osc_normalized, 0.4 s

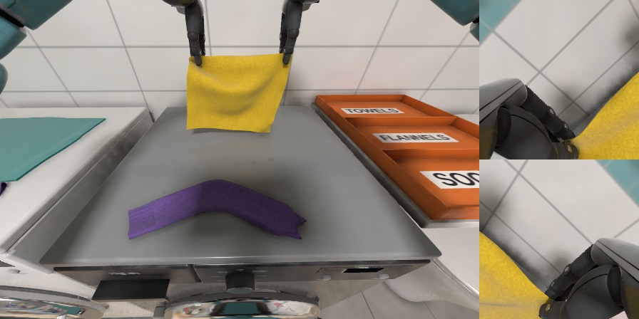R 724 -108 206, 15 0 -99, 99 0 15, 0, tips 16 34 125, 21 49 125, 8 49 125. L 729 96 202, 16 1 -99, -99 -1 -16, 0, tips 15 -34 125, 21 -49 125, 3 -46 123. Base. Head 0 40. Camera 282 0 261, 76 0 -65, 0 -100 0

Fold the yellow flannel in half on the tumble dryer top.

[-0.186, 0.000, -0.146, -0.002, 0.054, 0.000, 1.00, 0.000, 0.000, 0.000, 0.000, 0.000, 0.000, 0.000, 0.000, 0.000, -0.161, 0.005, -0.169, -0.006, 0.060, 0.000, 1.00, 0.000, 0.000, 0.000, 0.000, 0.000, 0.000, 0.000, 0.000, 0.000, 0.000, 0.000, 0.000, 0.000, 0.000]
